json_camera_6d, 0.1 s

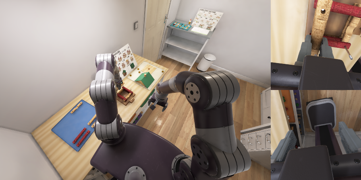R 151 119 698, 0 58 82, 90 36 -26, 94. L -163 -24 936, 0 57 82, 81 48 -34, 21. Base. Head 26 55. Camera 889, 0 -58 -82
{"right": {"position": [0.151, 0.119, 0.698], "rotation": [0.442, -0.732, 0.519, 0.897, 0.361, -0.256], "gripper": 0.094}, "left": {"position": [-0.163, -0.024, 0.936], "rotation": [0.583, -0.666, 0.466, 0.813, 0.476, -0.336], "gripper": 0.021}, "base": [0.000, 0.000, 0.000], "head": [0.458, 0.954]}

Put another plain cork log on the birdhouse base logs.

{"right": {"position": [0.151, 0.119, 0.698], "rotation": [0.442, -0.732, 0.518, 0.897, 0.361, -0.255], "gripper": 0.094}, "left": {"position": [-0.162, -0.020, 0.941], "rotation": [0.583, -0.665, 0.467, 0.813, 0.476, -0.336], "gripper": 0.018}, "base": [0.000, 0.000, 0.000], "head": [0.458, 0.954]}
